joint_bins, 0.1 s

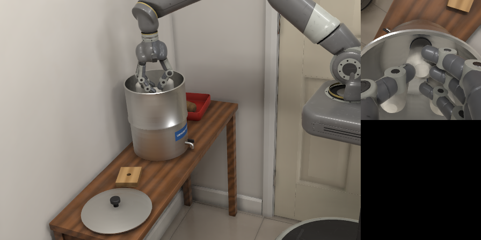R joints -7 43 10 69 -30 81 -45, 714 152 960, 0 0 -100, 77 63 0, 19, tips 0 -20 175, 30 9 177, 0 22 177, -30 9 177. Torso joints 704. Base. Camera -245 1401 1640, 50 -73 -47, -84 -53 -7

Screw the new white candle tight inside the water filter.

124 127 120 129 135 127 165 6 128 128 128 128 128 128 128 128 128 128 128 128 128 128 128 128
